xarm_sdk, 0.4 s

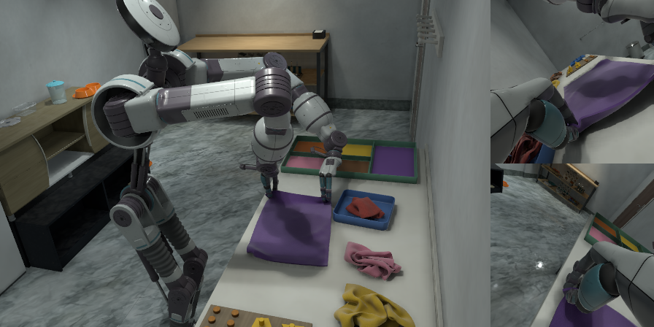R 419 178 32, 0 0 -100, 7 100 0, 0, tips 20 52 152, 33 64 153, 6 67 154. L 655 165 34, -2 -38 -93, 6 92 -38, 0, tips 20 -50 152, 26 -68 155, 6 -62 152. Base. Camera 716 -1452 1024, -21 87 -45, 98 20 -7
right.set_servo_cartesian([419.4, 178.3, 31.9, 179.8, -0.1, 176.0])
right.set_gripper_position(0)
right.move_thumb(20.5, 51.8, 151.6)
right.move_index(33.2, 64.3, 153.5)
right.move_middle(5.9, 67.3, 153.8)
left.set_servo_cartesian([655.0, 165.3, 34.2, -157.8, 0.2, 176.1])
left.set_gripper_position(0)
left.move_thumb(19.9, -50.2, 152.3)
left.move_index(25.9, -68.3, 155.1)
left.move_middle(6.1, -61.6, 152.1)
base.move(0.0, 0.0, 0.0)

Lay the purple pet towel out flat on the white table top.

right.set_servo_cartesian([419.1, 179.9, 27.5, 179.8, 0.0, 176.0])
right.set_gripper_position(2)
right.move_thumb(25.4, 78.4, 139.5)
right.move_index(28.8, 48.6, 145.6)
right.move_middle(6.4, 58.4, 149.2)
left.set_servo_cartesian([655.8, 167.3, 30.5, -157.9, 0.2, 176.1])
left.move_thumb(24.6, -79.1, 139.7)
left.move_index(28.6, -45.8, 145.5)
left.move_middle(6.6, -57.0, 149.4)
